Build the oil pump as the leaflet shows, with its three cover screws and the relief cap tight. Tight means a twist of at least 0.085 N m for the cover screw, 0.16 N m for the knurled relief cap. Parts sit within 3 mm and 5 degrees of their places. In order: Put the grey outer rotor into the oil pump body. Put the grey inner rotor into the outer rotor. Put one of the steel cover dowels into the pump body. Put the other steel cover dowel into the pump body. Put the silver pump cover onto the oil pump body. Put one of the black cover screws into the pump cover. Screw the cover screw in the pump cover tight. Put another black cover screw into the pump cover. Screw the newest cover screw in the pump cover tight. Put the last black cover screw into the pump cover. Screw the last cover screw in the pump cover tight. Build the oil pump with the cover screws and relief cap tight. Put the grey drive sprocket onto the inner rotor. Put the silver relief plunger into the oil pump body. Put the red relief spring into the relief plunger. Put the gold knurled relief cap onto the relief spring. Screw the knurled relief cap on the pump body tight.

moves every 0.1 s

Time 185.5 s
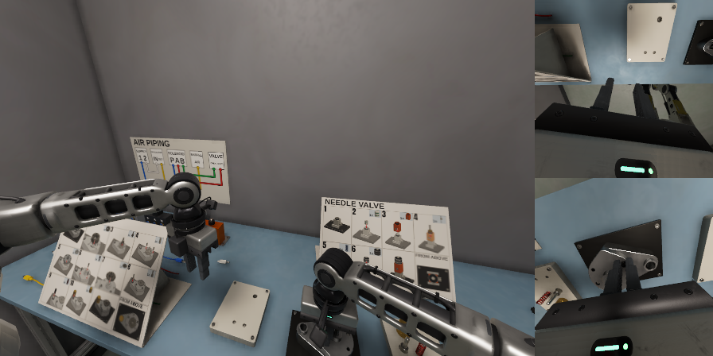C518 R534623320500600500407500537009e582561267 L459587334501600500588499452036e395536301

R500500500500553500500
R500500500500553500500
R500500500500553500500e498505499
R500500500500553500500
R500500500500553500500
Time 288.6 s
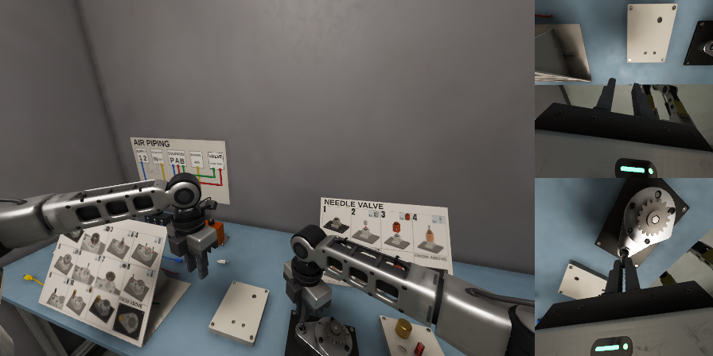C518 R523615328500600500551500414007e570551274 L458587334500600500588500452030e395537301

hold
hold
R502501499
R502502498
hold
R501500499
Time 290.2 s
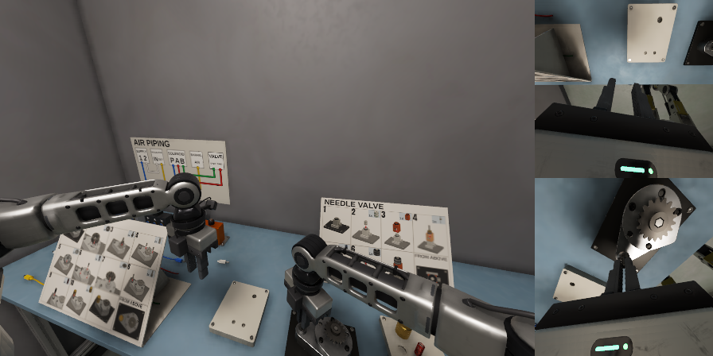C518 R523621328500600500552500414007e570554274 L458588334500600500588500452030e395537301

R501510500
R501507500
R501505500
R501503500
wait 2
R501503500500500500515
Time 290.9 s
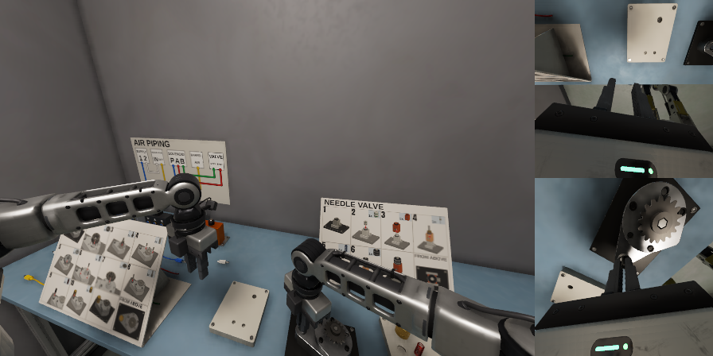C518 R523623328500600500552500414007e569555274 L458588334500600500588500452030e395537301

R501503500500500500511
hold
hold
R499495500
R500486500
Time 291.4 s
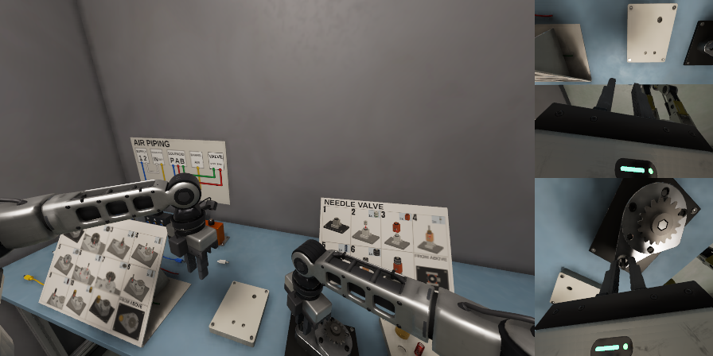C518 R523623328500600500552500414018e569555274 L458588334500600500588500452030e395537301

R507479499500498500500
R518475497500496500500
R532480496500493500507
R543490495499491500500
R549498494499489500500e534493486
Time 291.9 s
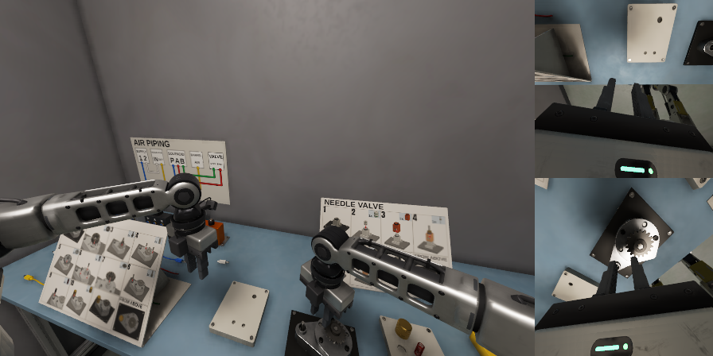C518 R536614326500600500559500420025e581550271 L458588334500600500588500452030e395537301

R550500493500489500500
R550500493500489500500
R550501493500489500500
R550501493500489500500
R550500493500489499500
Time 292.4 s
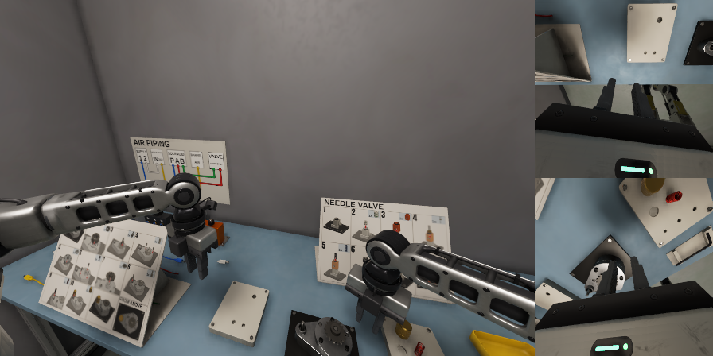C518 R563614323500600501575501434025e598548261 L458588334500600500588500452030e395537301

R550500493499489499500
R549500493499489500500e519494482
R547503493500490500500
R543508494500491500500
R531514495500493500500
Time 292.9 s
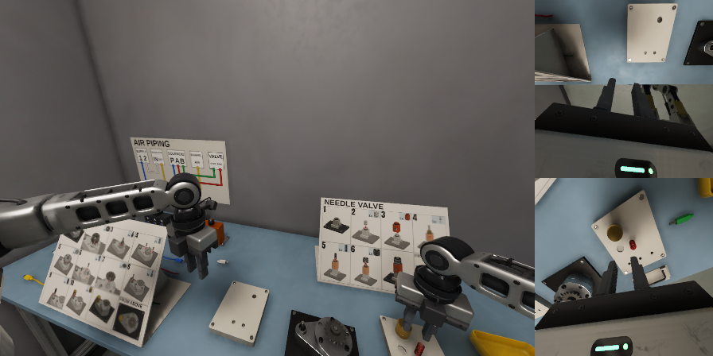C518 R588615320500600500586500449025e608547252 L458588334500600500588500452030e395537301

R515517498
R505514500
hold
R500501500
hold
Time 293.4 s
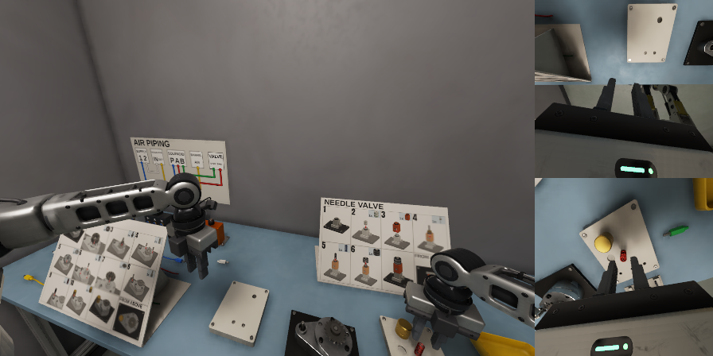C518 R592620319500600500588500452025e608550250 L458588334500600500588500452030e395537301

hold
R499508500
R499516500
R499518499
R500515500
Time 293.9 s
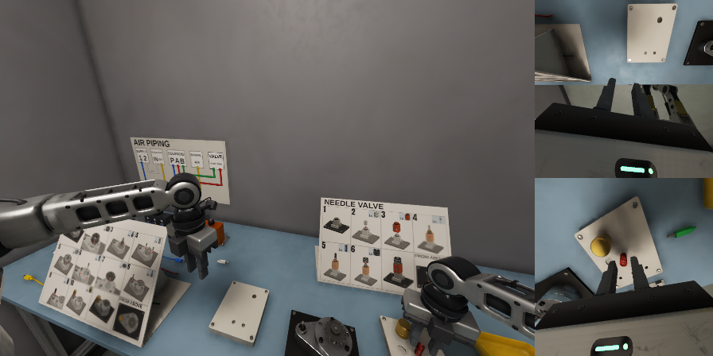C518 R592626319500600500587500452025e607553251 L458588334500600500588500452030e395537301

R500510500
R500505500
hold
hold
R499500500500500500475
hold
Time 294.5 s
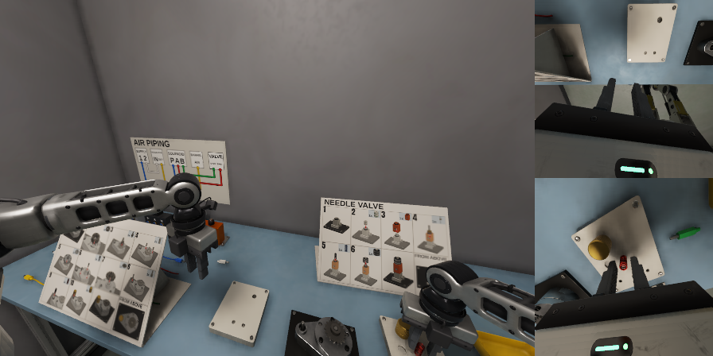C518 R592628319500600500587500451023e607554251 L458588334500600500588500452030e395537301

hold
hold
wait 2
R500491500
R500481500
R497472501
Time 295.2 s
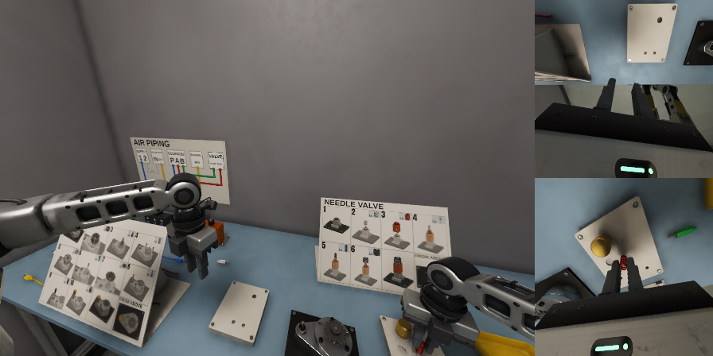C518 R592624319500600501588500452013e608552250 L458588334500600500588500452030e395537301

R493469501e503483501
R485468502e500482505
R476471503e496486508
R465479505e491491512
R457488506e486496516
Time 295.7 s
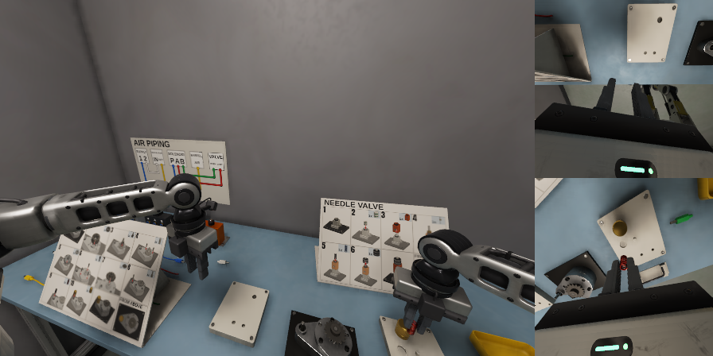C518 R581610320500600501587500452013e607545253 L458588334500600500588500452030e395537301

R452495506e482498519
R450498507e479499520
R450500508
R450500508
R450500507
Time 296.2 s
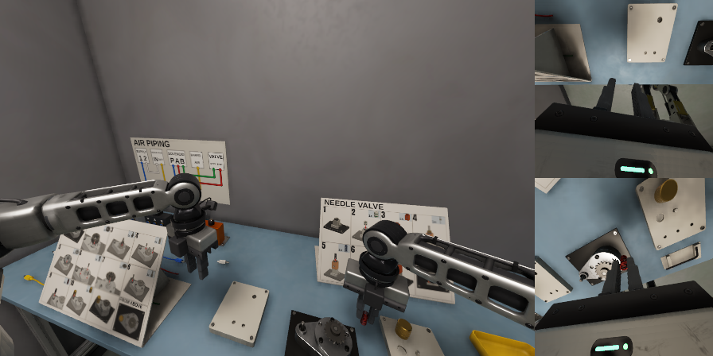C518 R555608324500600500587500451013e594545264 L458588334500600500588500452030e395537301

R450500507
R450500507
R450500507e464498518
R455504506
R463508506
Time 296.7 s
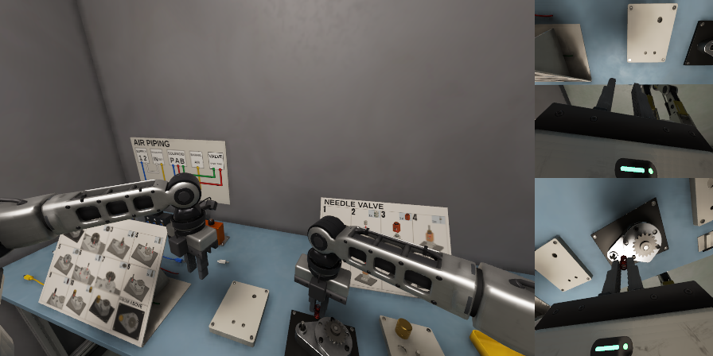C518 R529609327500600500587500451013e576546273 L458587334500600500588500452030e395537301

R478514503
R492516501
R500511500
hold
hold
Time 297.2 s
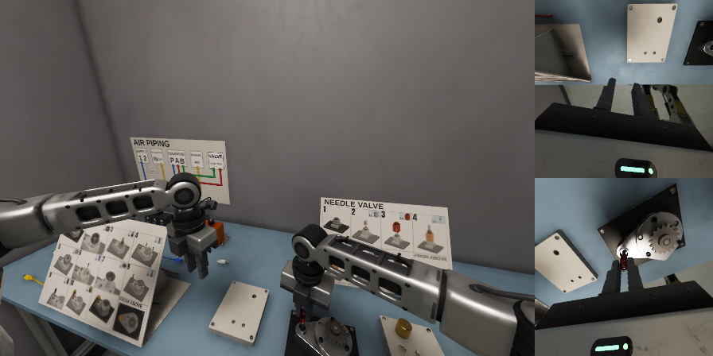C518 R523614328500600500587500452013e571549274 L458587334500600500588500452030e395537301

R500500500
hold
hold
R500500499
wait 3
R500502500
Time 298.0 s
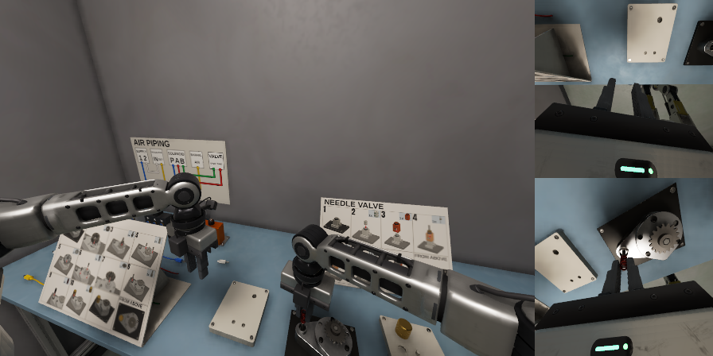C518 R523614328500600500587500452013e571549274 L458587334500600500588500452030e395537301

R500503500
R500503500
R500503500
R500506500
R500509500
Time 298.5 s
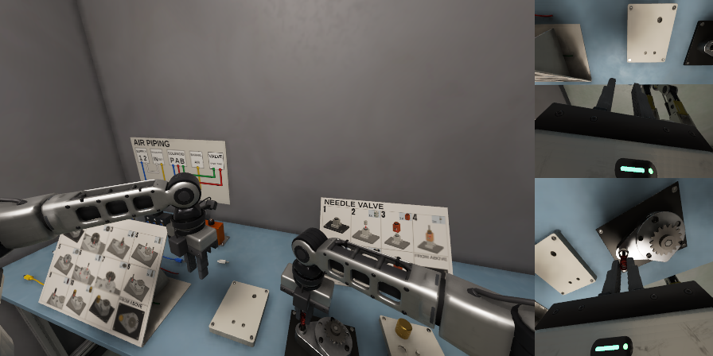C518 R523617328500600500587500451013e571550274 L458587334500600500588500452030e395537301

R500510500
R499509500
R499509500
R500510500
R500508500
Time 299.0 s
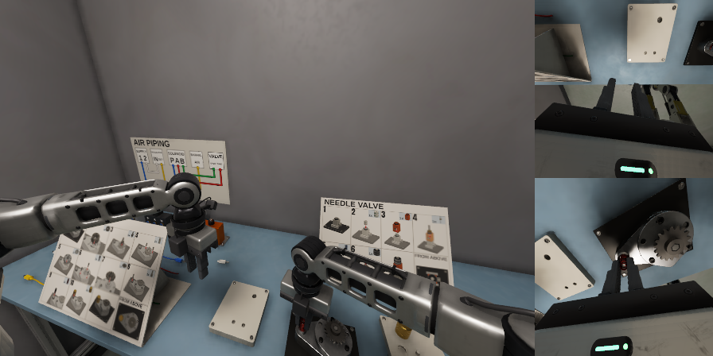C518 R523622328500600500587500451013e570553274 L458587334500600500588500452030e395537301

R500506500
hold
hold
R500501500500500500514
R500501500500500500510
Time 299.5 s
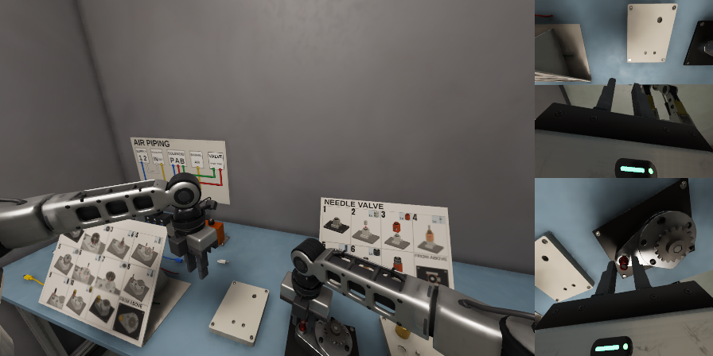C518 R523623328500600500587500452027e569554274 L458587334500600500588500452030e395537301

hold
hold
R500498500
R500489499
R503480500500500500521
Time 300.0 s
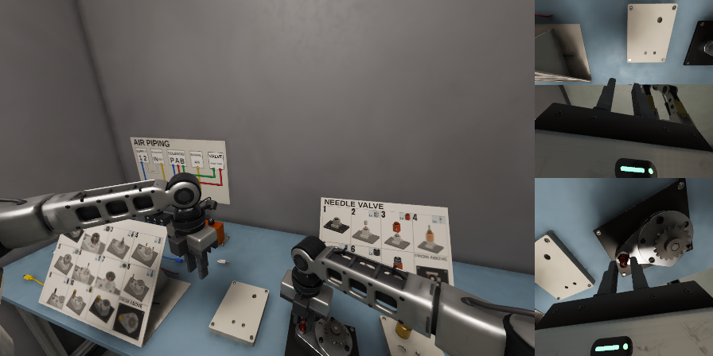C518 R523620327500600501588500452023e570553274 L458587334500600500588500452030e395537301

R517477501
R533480502e525486494
R546489501e531490490
R553497501e532496487
R555500501e530497487
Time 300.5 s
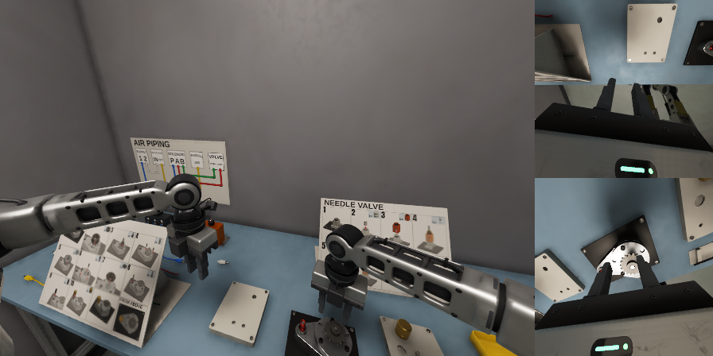C518 R544614328500600501588500452044e583549270 L458588334500600500588500452030e395537301

R554500502
R554499502
R555500502
R555500502
R554501502
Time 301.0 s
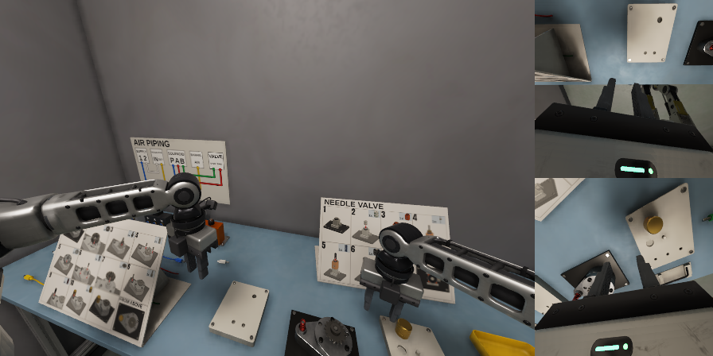C518 R573613330500600500588500452044e596548263 L458587334500600500588500452030e395537301

R551504501
R546509501
R530515501e501505499
R512518500e498505501
R502512500
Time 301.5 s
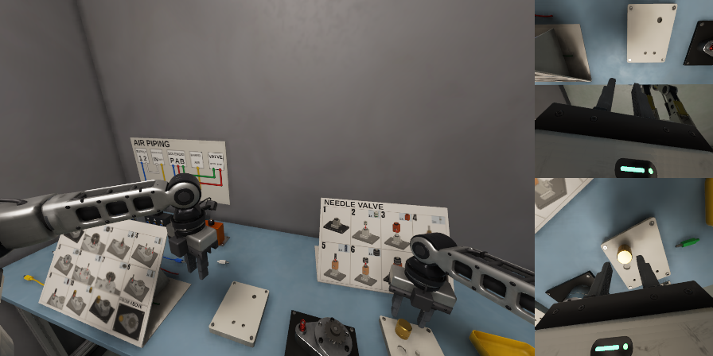C518 R590620330500600500588500452044e599550260 L458588334500600500588500452030e395537301

hold
hold
R499500500
hold
hold
R501508500
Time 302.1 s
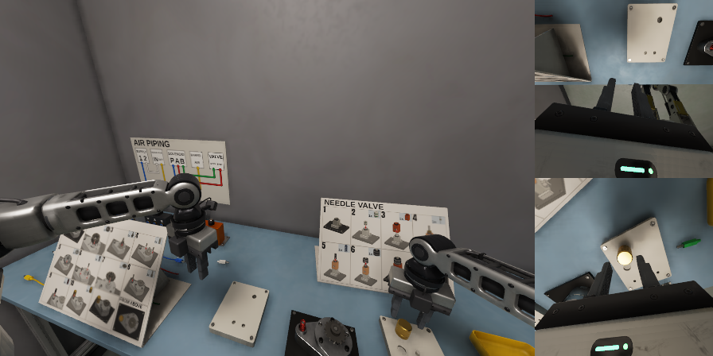C518 R590620330500600500588500452044e598550260 L458588334500600500588500452030e395537301

R501516499
R501519499
R501516500
R501510501
R500505501
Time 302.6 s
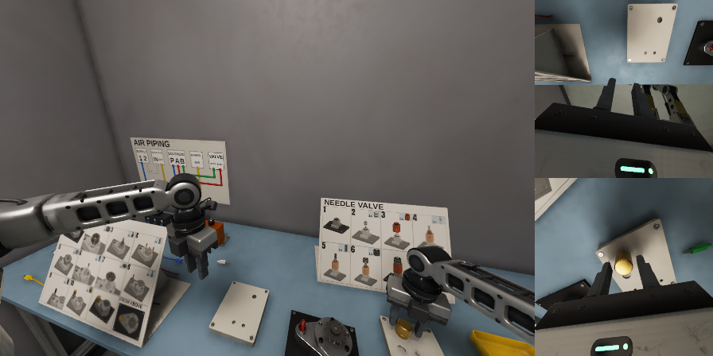C518 R590628330500600500587500452044e596555261 L458588334500600500588500452030e395537301

hold
hold
R500499500500500500460
R500499500500500500460
R500500500500500500461
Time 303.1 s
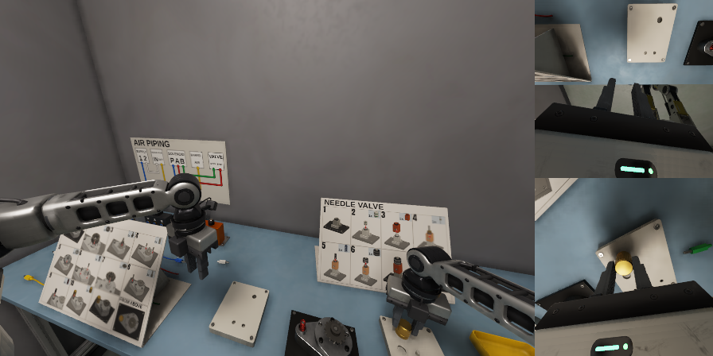C518 R590628330500600500587500452029e596555261 L458588334500600500588500452030e395537301

hold
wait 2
R500490500
R499480500500498500500
R497470500500494500500
R492467499499487500500
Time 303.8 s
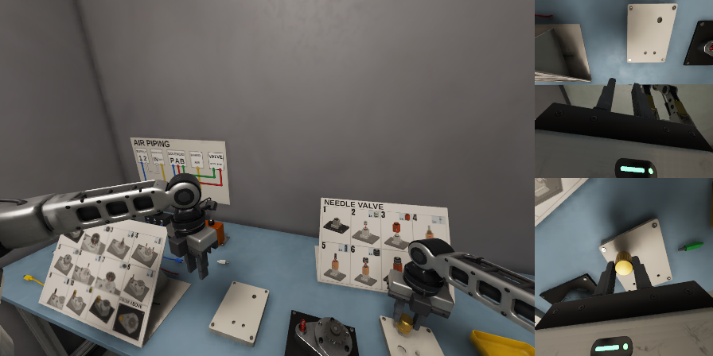C518 R589621330500600500589500455029e598551260 L458588334500600500588500452030e395537301

R485467499500474500500e505482500
R477472499500462500500e502483501
R474481499500455500500e498489504
R472489500499453500500e494494505
R472494500499452500500e493497505
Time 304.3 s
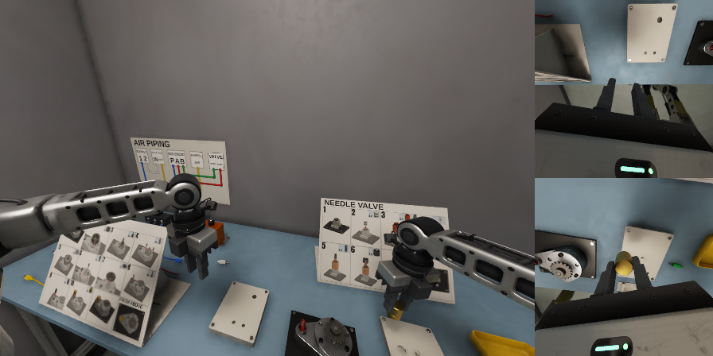C518 R580609330500600500599500513029e598545261 L458588334500600500588500452030e395537301

R472497499500452500500e493499506
R472499499500451500500e492500506
R472499499500451500500e491499507
R472499499500452500500e491497507
R472499499500452500500
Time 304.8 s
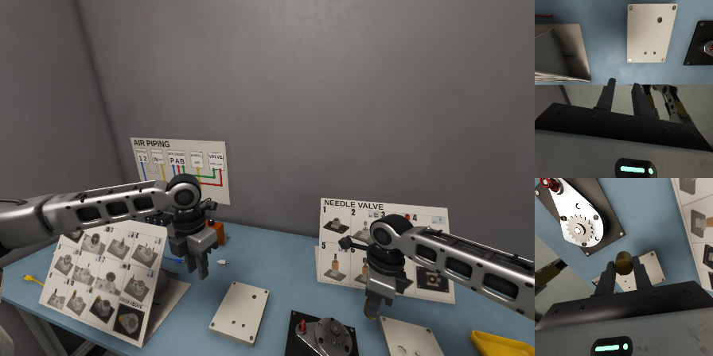C518 R563608329500600500544500590029e594544264 L458588334500600500588500452030e395537301

R472499499500452500500
R472498500500452501500
R472498500500451501500
R472499499500451500500e486496509
R471499498500451500500
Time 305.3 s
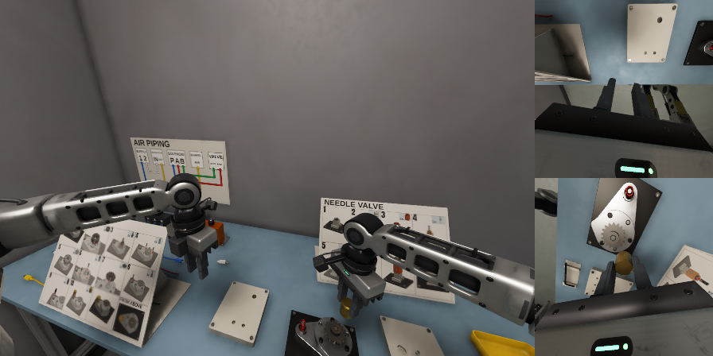C518 R548607329500600500457500590029e587544269 L458588334500600500588500452030e395537301

R472498499500452500500
R472499500500452500500
R472500500500452500500
R471499500500451500500e481499508
R472499500500452500500e481498507
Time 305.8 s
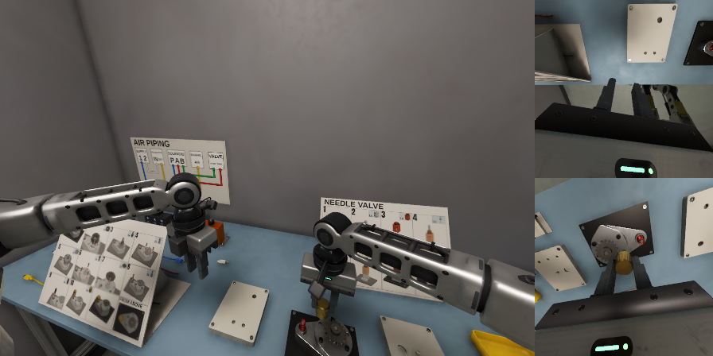C518 R534607328500600499405500532029e578544273 L458587334500600500588500452030e395537301

R474503500501453500500e482500507
R477509499500457501500e483504506
R485514500500473501500
R494516500500490500500
R500511499
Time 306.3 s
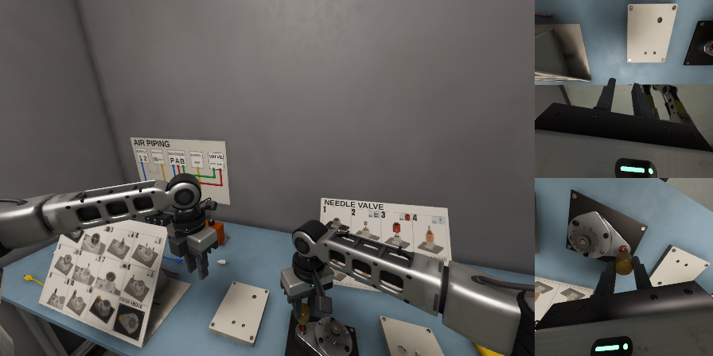C518 R523612328500600500406500465029e571546275 L458588334500600500588500452030e395537301

R501504500
R500500500
hold
hold
R500501500500499500500
R500502500
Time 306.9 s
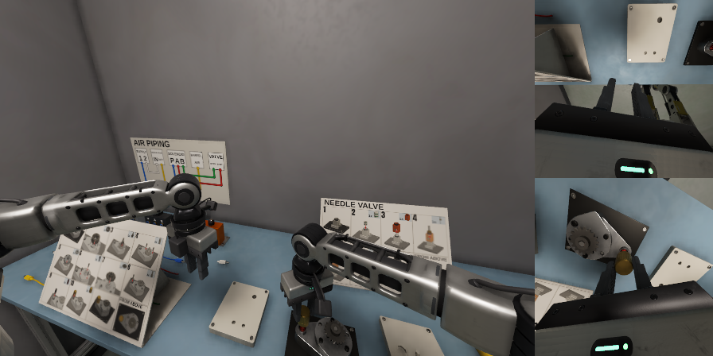C518 R523614328500600500407500464029e571547275 L458588334500600500588500452030e395537301

R500503500
R500504500
R500507500
R500509500
R500511500
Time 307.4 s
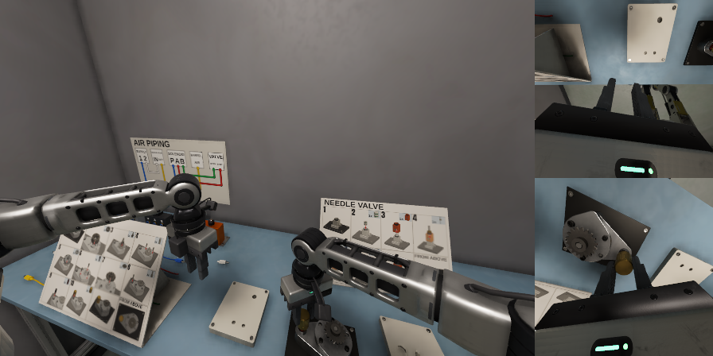C518 R523617328500600500407500464029e570549275 L458588334500600500588500452030e395537301

R500511500
R500509499
R500507500
R500504500
hold
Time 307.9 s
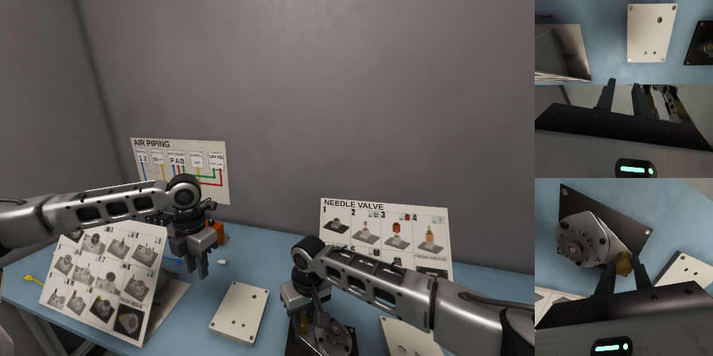C518 R523621328500600500407500464029e569551274 L458588334500600500588500452030e395537301

hold
R500501500500523500500
R500501500500547500500
R500501500500556500500e500501500
R500501500500557500500
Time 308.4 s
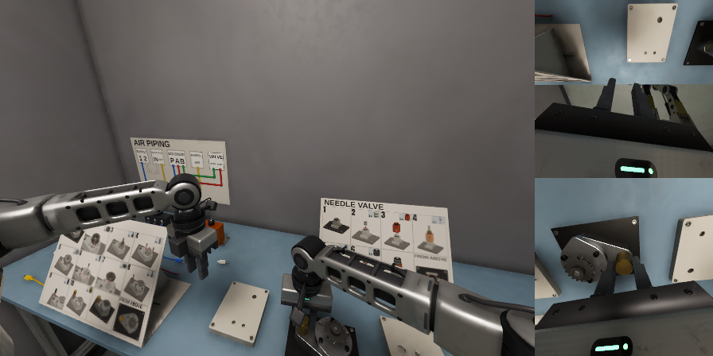C518 R523621328500600500404500527029e569552274 L458588334500600500588500452030e395537301

R500500500500557500500
R500500500500557500500e500501500
R500500500500557500500
R500500500500557500500
R500500500500557500500
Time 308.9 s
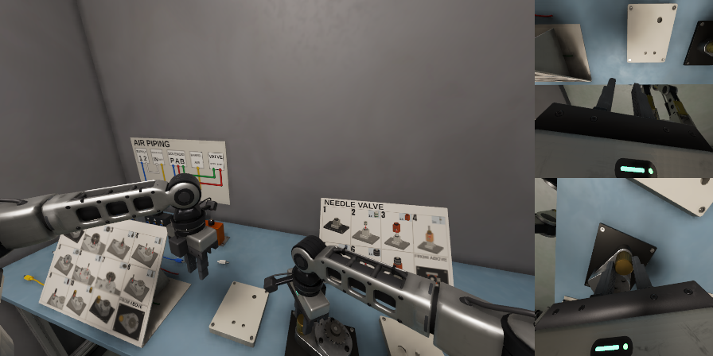C518 R523621328500600500475500597029e570553274 L458588334500600500588500452030e395537301

R500500500500556500500e500501500
R500500500500556500500
R500500500500557500500
R500500500500557500500e500502500
R500500499500557500500
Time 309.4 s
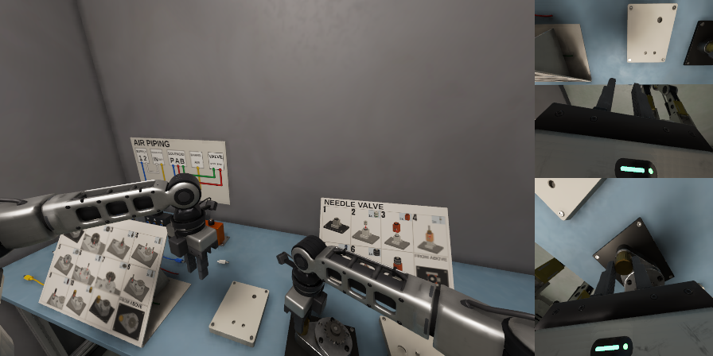C518 R523621328500600500571500570029e570554274 L458588334500600500588500452030e395537301

R500500499500557500500
R500500499500557500500e499503500
R500500499500557500500
R500500499500556500500
R500500499499556500500e499502500
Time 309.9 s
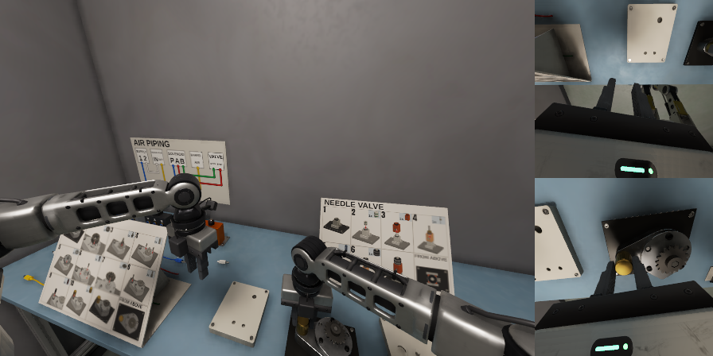C518 R523621328500600501597500474029e570556273 L458588334500600500588500452030e395537301

R500499499499557500500
R500499499500557500500
R500499499500557500500
R500499499500557500500e500503499
R500499500500557500500
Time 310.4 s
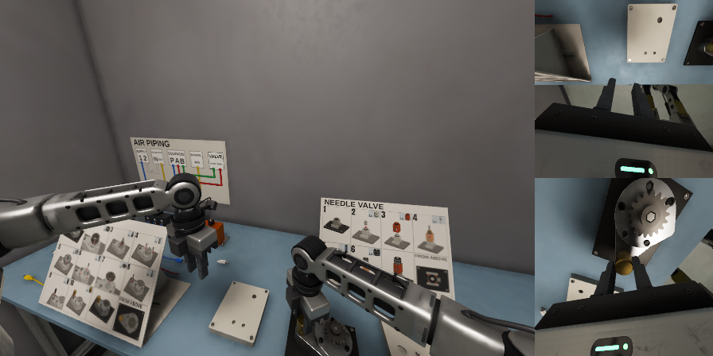C518 R523621328500600500536500407029e569558272 L458588334500600500588500452030e395537301

R500499500500557500500
R500499500500553500500
R500499500500533500500e499501500
R500499500500512500500
R500499500500502500500
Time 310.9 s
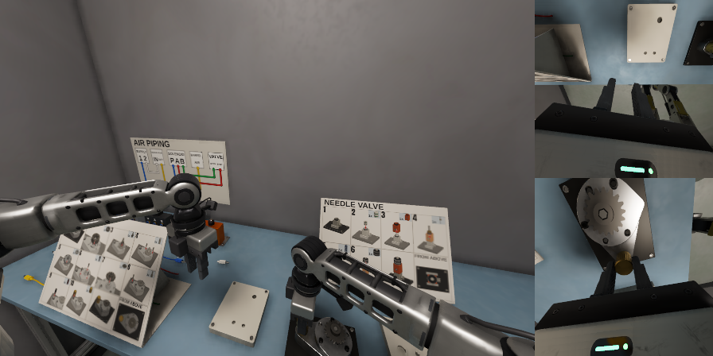C518 R523621328500600500466500406029e569560272 L458588334500600500588500452030e395537301

hold
R500500500500500500515
R500500500500500500508
hold
hold
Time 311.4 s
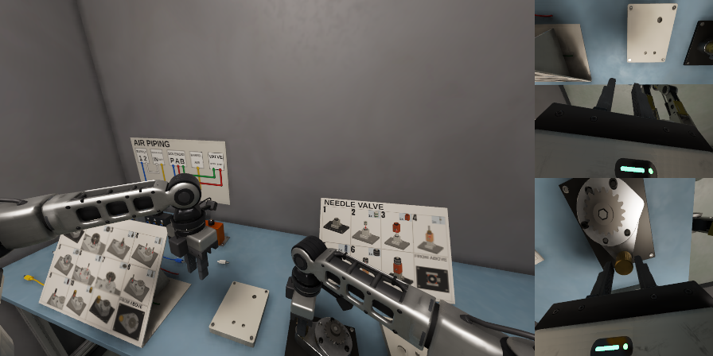C518 R523621328500600500466500406037e569560272 L458588334500600500588500452030e395537301

R500500500500496500500
R500500500500477500500
R500500500500456500500
R500500500500446500500e501494502
R500500500500444500500
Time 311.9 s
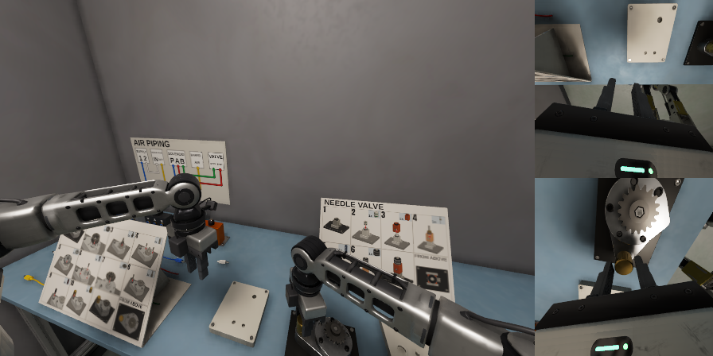C518 R523621328500600500528500404037e569559273 L458588334500600500588500452030e395537301

R500500500500443500500
R500500499500443500500
R500500499500443500500e501494502
R500500500499443500500
R500500501499444500500
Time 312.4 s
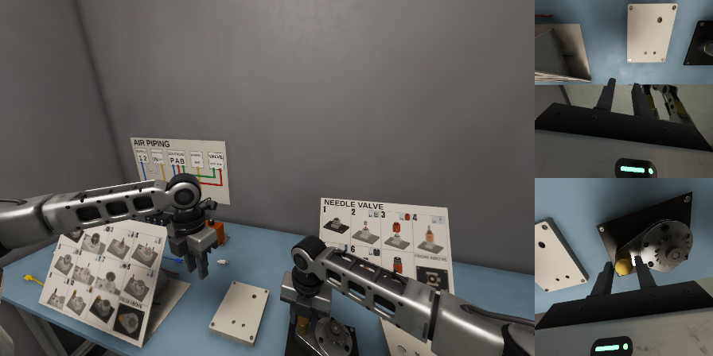C518 R523621328500600500597500476037e569556273 L458588334500600500588500452030e395537301

R500500500500444500500
R500500500500443500500e501493501
R500500500500443500500
R500499500500444500500
R500500500500444500500
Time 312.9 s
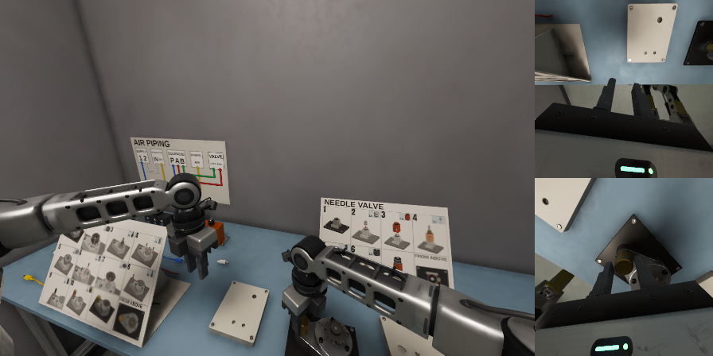C518 R523621328500600500570500572037e569554274 L458588334500600500588500452030e395537301

R500500500500443500500
R500500500500443500500e500496501
R500500500500443500500
R500500500500443500500
R499500500500444500500
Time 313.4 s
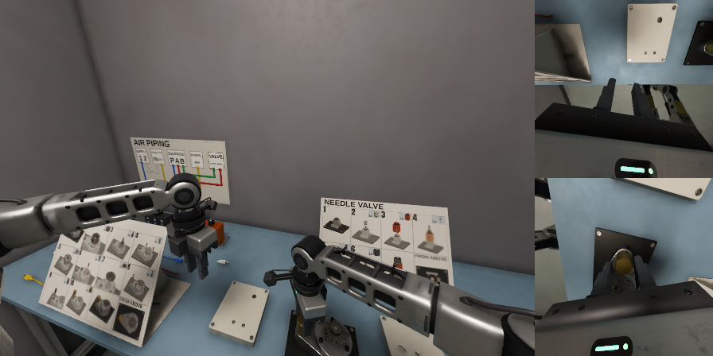C518 R523621328500600500473500596037e569553274 L458588334500600500588500452030e395537301

R500500500500444500500e500495501
R500500500500443500500
R500500500500443500500
R500500500500444500500
R500500500500447500500e500498500
